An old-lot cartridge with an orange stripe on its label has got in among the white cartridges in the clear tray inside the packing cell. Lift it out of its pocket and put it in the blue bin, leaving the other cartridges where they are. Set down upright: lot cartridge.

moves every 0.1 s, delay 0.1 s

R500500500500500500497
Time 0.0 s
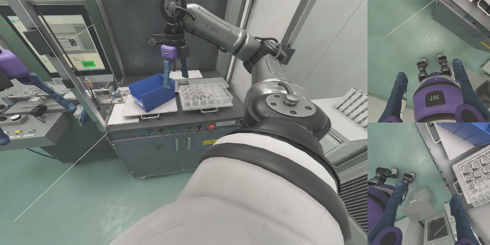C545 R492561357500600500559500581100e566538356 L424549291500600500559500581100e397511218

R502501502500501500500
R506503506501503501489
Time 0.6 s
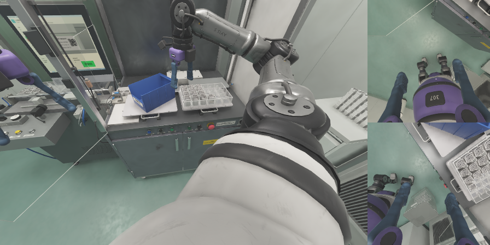C545 R499565365498600504570499572078e573538352 L424549291500600500559500581100e397511218

R531515531505517503500
R531516532505518503490
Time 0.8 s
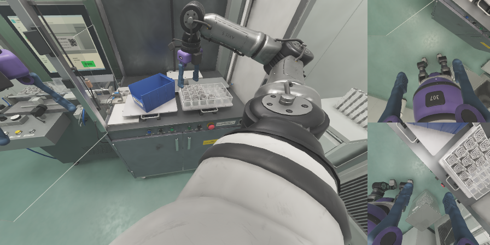C545 R506568372496600508578498562069e580537348 L424549291500600500559500581100e397511218

R530516531505518503500
R528516529506517503489
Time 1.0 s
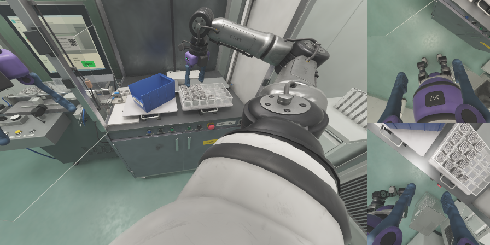C545 R513572379495599512586498550059e586536344 L424549291500600500559500581100e397511218

R525515526506517503500
R523515524505517503493
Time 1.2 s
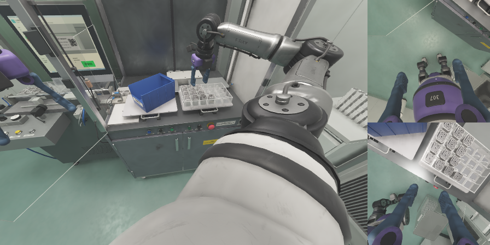C545 R519575385495598517592498538048e591535340 L424549291500600500559500581100e397511218

R523515523505516502500e510499490
R524517523505514502500e509500491
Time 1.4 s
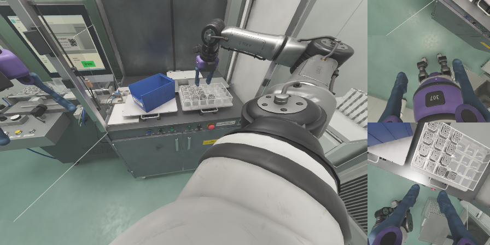C545 R524579391495598521597499526042e594533338 L424549291500600500559500581100e397511218

R526521526503509502500
R530525529
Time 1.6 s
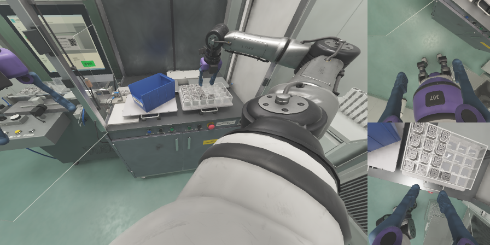C545 R529583396496597524599500517042e596534335 L424549291500600500559500581100e397511218

R530529528
R527529527
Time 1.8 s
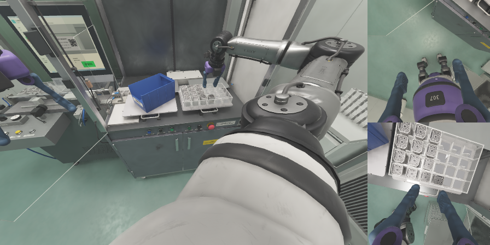C545 R536589403496597525599500515042e597533334 L424549291500600500559500581100e397511218

R521523521
R513516512
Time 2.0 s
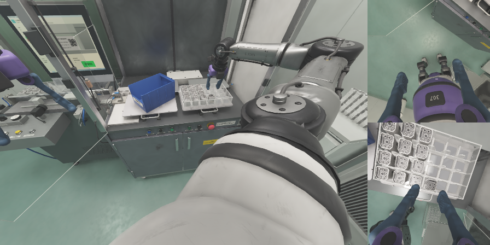C545 R542595408496597525599500515042e597533334 L424549291500600500559500581100e397511218

R506508506
R502503502
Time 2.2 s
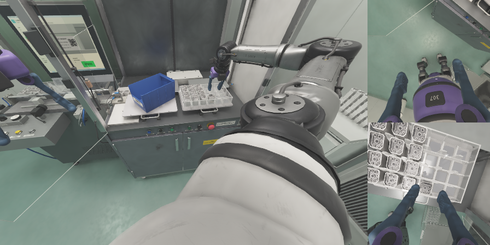C545 R544598410496597525599500515042e596533335 L424549291500600500559500581100e396511218

hold
hold
R499504500
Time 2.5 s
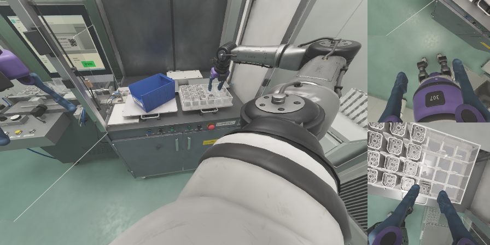C545 R544598411496597525599500515042e596533335 L424549291500600500559500581100e397511218

R498509500
R497514500
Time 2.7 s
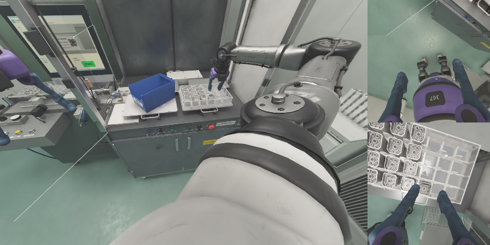C545 R544599411496597525599500515042e596533335 L424549291500600500559500581100e397511218

R496518500
R497517500
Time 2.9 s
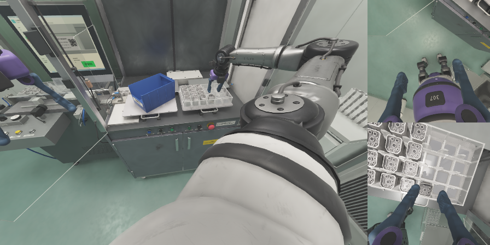C545 R544602411496597525599500515042e595533336 L424549291500600500559500581100e397511218

R498514500
R499511500
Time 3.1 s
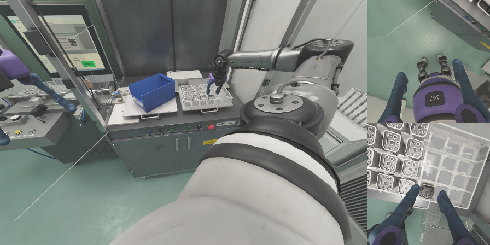C545 R543606411496597525599500515042e595533337 L424549291500600500559500581100e397511218

R500508500
R500504500
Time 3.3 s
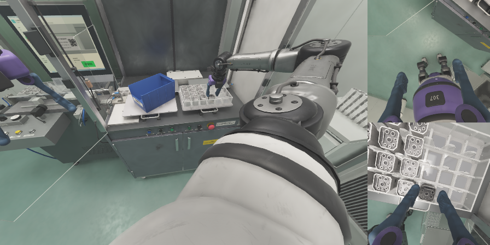C545 R543609411496597525599500515042e594534337 L424549291500600500559500581100e397511218

hold
hold
